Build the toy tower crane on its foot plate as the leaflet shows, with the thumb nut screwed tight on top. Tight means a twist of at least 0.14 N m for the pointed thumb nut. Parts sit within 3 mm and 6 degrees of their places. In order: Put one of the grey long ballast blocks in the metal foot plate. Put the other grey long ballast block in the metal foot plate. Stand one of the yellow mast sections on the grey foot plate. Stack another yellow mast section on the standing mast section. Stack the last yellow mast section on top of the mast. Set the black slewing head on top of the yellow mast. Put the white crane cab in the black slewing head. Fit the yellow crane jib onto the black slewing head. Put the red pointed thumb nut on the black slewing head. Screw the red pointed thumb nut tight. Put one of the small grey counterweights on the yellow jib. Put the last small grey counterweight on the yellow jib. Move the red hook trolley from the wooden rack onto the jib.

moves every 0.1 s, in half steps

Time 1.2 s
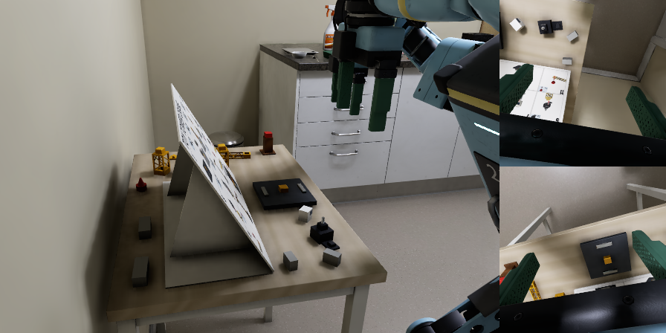C524 R559564478501600500516500401110e608520535 L541544390500600501515501401110e567507319

hold
L487502492502488493500
L467504482504470486480
L444506472508452479500
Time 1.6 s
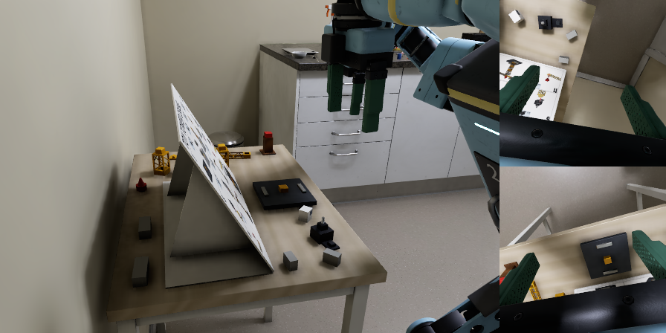C524 R559564478500600500516500401110e608520535 L536544388506600503530501405090e566508318

L429508464512438471500
L422510460517432469500
L418508462520430472500
L417506464524430475500
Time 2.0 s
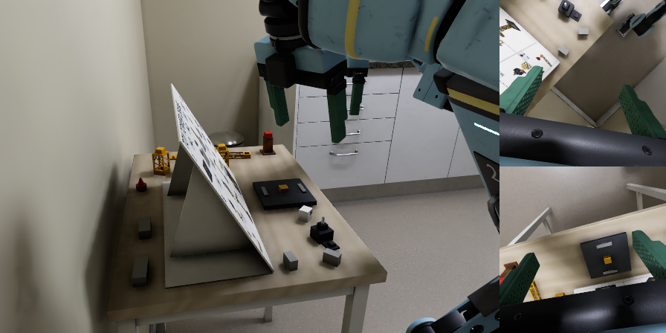C524 R558564478500600500516500401110e608520535 L519545379522595524573501432090e563516318

L413506467527430481500
L411508466529432484500
L408506465532430487500
L407504465533430491500e499524471
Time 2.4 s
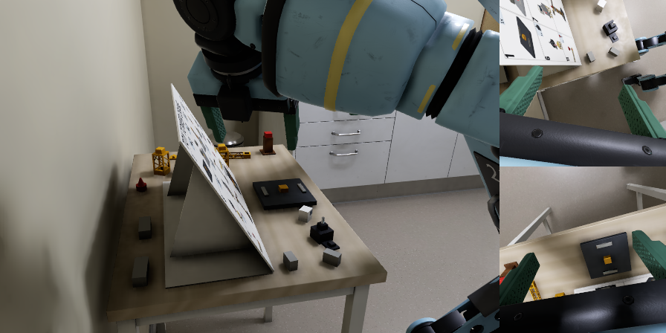C524 R558564478500600500516500401110e608520535 L499547372513583554597500477090e560523315

L403504462535430497500
L401504461534430501500
L401504461533430506500
L410502462530436509500
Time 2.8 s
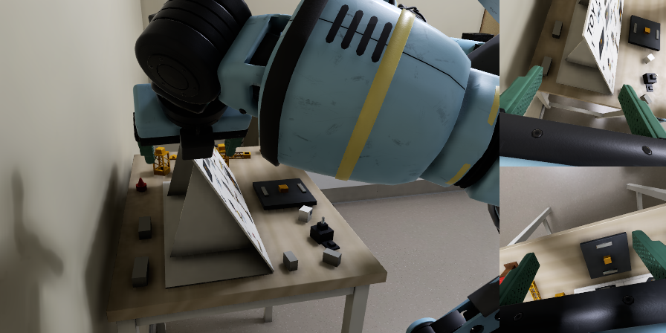C524 R558564478500600500516500401110e608521535 L478548364479567572596499528090e561529306

L427500469523448511500
L451498480515466508500
L481498494506486504500
hold
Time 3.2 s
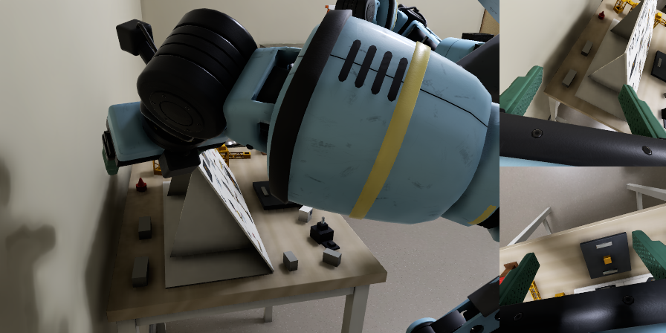C524 R559564478500600500516500401110e608521535 L469548360462559571588499548090e563532300

hold
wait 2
L500500500
L502500493 B501500498
L507500483500498500500 B502499494
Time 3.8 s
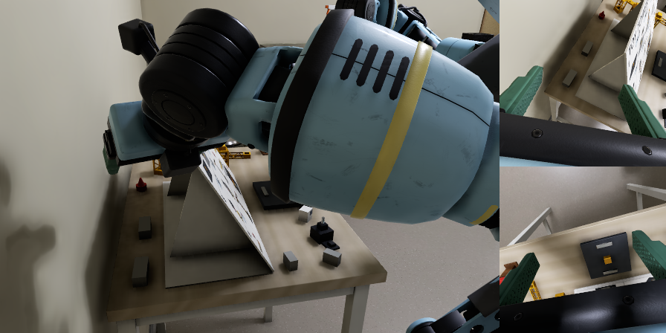C524 R559564478500600500515500401110e608521536 L469547360462559571588500547090e563532299

L512500473500496500500 B503498490
L518500465500494500500 B504497487
L522500457500494500500 B505496485
L524500450500494500500 B505496482
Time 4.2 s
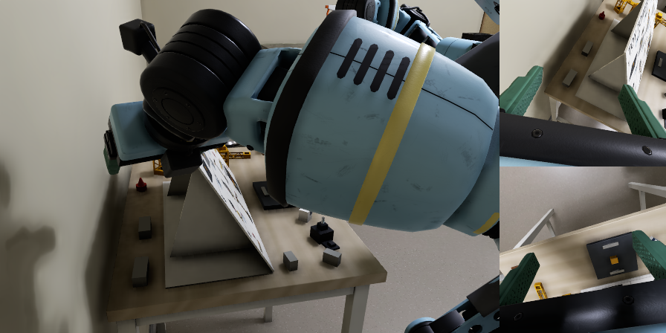C524 R560564481500600500512500401110e612521538 L470547360461559571588500548090e562532295

L524500446500492500500e537494446 B506496480
L527500443500492500500 B506496479
L529500440500492500500 B506495478
L529502440500492500500 B506495478
